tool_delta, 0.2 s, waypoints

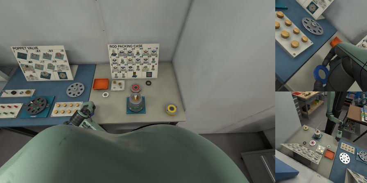R -348 830 329, 1 100 1, -22 0 97, 28, tips 22 24 130, 22 88 131, 8 54 76, -13 52 68. Base. Head 34 58. Camera 878, 0 85 53, 100 0 0

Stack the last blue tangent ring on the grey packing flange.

R462501478500496496485t501515495i502485494m500500500r500500500 B500500500 E499500
